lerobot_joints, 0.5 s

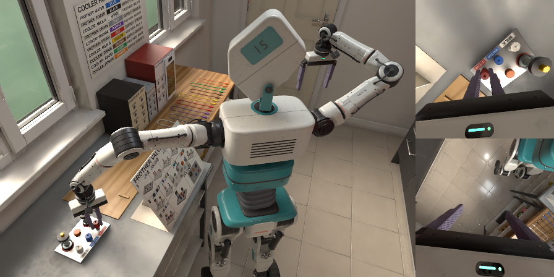R joints -4 123 34 108 -49 102 -146, 330 -344 417, 0 0 -100, 0 100 0, 128. L joints 48 128 -113 88 132 -41 -43, -15 690 54, 0 0 -100, -38 92 0, 24. Torso joints 397. Base. Camera -815 407 1156, 74 -16 -65, -19 -98 3
{"right_j1.pos": -4.3, "right_j2.pos": 123.4, "right_j3.pos": 33.6, "right_j4.pos": 107.8, "right_j5.pos": -48.8, "right_j6.pos": 102.2, "right_j7.pos": -146.1, "right_grip.pos": 100, "left_j1.pos": 48.2, "left_j2.pos": 127.6, "left_j3.pos": -112.8, "left_j4.pos": 87.9, "left_j5.pos": 131.8, "left_j6.pos": -40.7, "left_j7.pos": -42.8, "left_grip.pos": 19, "t1.pos": 396.9, "forward.pos": 0.0, "left.pos": 0.0, "turn_left.pos": 0.0}

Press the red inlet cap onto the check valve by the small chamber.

{"right_j1.pos": -4.4, "right_j2.pos": 123.6, "right_j3.pos": 33.7, "right_j4.pos": 107.8, "right_j5.pos": -48.6, "right_j6.pos": 102.1, "right_j7.pos": -146.0, "right_grip.pos": 100, "left_j1.pos": 49.3, "left_j2.pos": 126.2, "left_j3.pos": -114.4, "left_j4.pos": 87.0, "left_j5.pos": 131.8, "left_j6.pos": -39.8, "left_j7.pos": -42.8, "left_grip.pos": 0, "t1.pos": 396.9, "forward.pos": 0.0, "left.pos": 0.0, "turn_left.pos": 0.0}
